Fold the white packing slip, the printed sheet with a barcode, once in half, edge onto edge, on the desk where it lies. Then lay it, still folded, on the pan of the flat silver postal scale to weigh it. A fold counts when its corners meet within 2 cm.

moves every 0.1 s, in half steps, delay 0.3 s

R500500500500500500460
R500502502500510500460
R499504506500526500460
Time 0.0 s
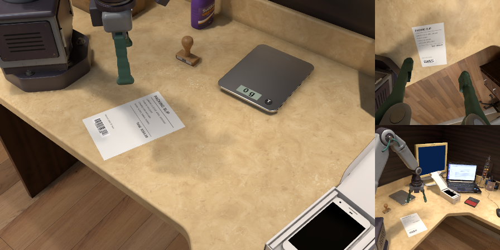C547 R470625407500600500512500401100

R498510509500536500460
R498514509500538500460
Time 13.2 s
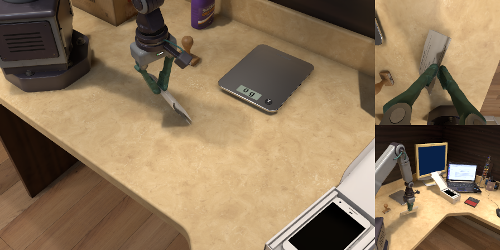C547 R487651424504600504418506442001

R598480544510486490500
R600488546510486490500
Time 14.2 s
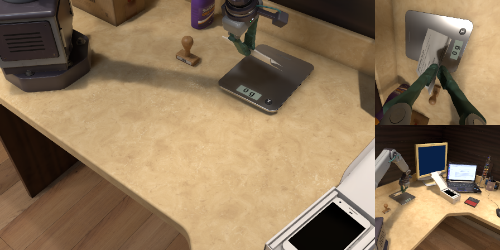C547 R538649447520595525438532428001

R509560494
R500544490
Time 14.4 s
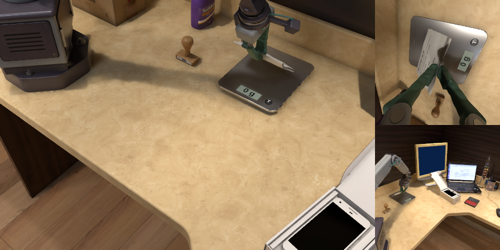C547 R545658449521594527440534427001

R498524492
hold
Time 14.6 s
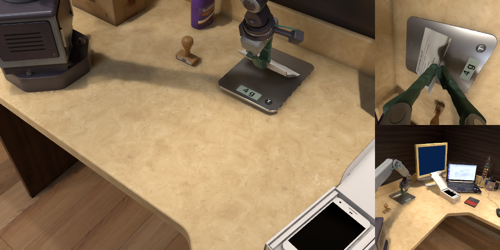C547 R545664449521594527440534427001

hold
R500500500
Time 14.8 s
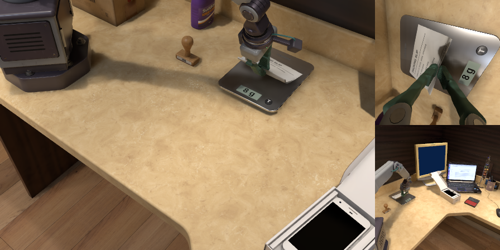C547 R545666448521594527440534428001

hold
hold
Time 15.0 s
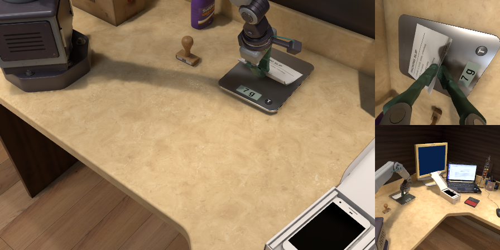C547 R545666448521594527440534428001

hold
R500498500500500500531
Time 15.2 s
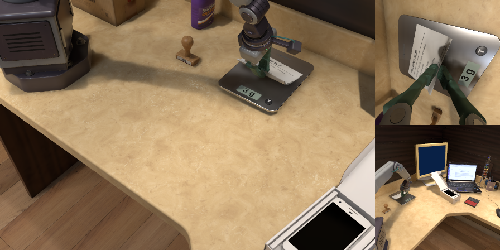C547 R545666448521594527440534428001

R500492498
R494472493
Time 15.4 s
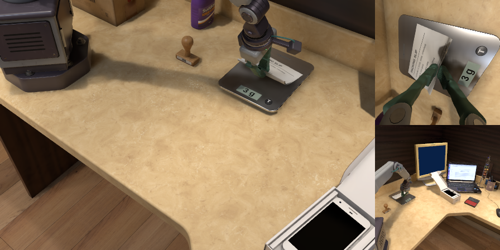C547 R545666448521594527440534428002

R486452485
R478430472
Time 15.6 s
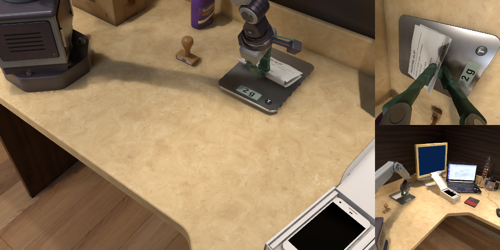C547 R545665448521594527440534428022

R470418466
R464416459500500500500
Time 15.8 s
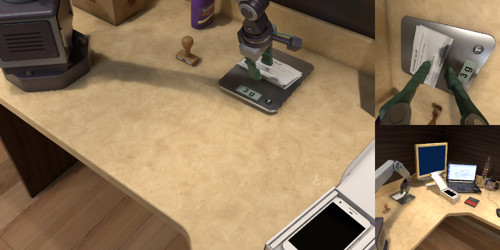C547 R544660447521594527440534428032

R462422455
R462436457
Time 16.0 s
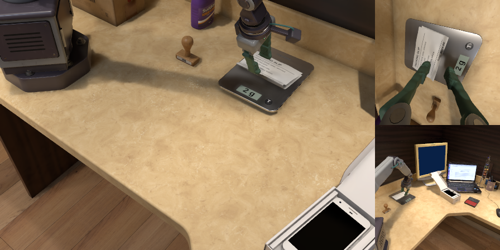C547 R540649442522594527440534428032

R468450464
R479472478
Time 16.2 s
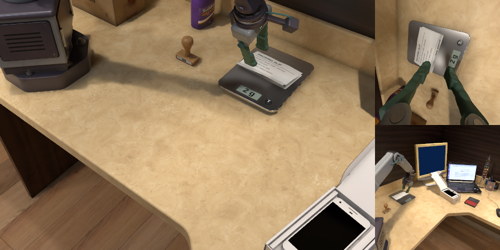C547 R536641437522594527440535428032

hold
hold
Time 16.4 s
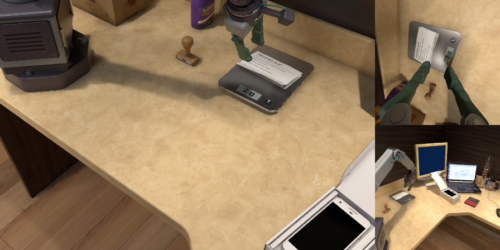C547 R533637434522594527440535428032

hold
hold
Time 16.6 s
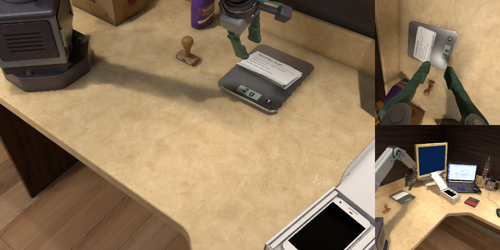C547 R532636433522594527440535428032

hold
hold
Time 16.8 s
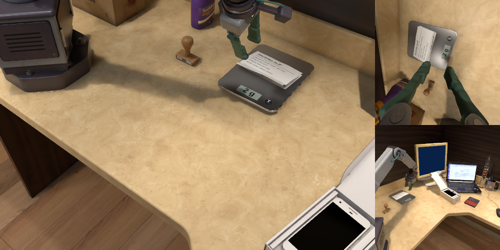C547 R532636433522594527440534428032

hold
hold
